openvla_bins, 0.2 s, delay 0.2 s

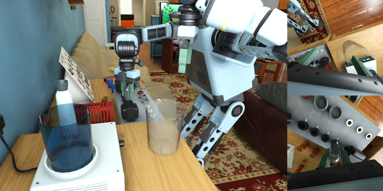R -74 -5 914, -1 92 40, 84 23 -50, 29. L 135 -103 644, -2 91 41, -34 38 -86, 110. Base. Camera 496, 1 -92 -40

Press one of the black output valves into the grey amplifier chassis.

128 132 130 128 128 128 55 128 128 128 128 128 128 255 128 128 128
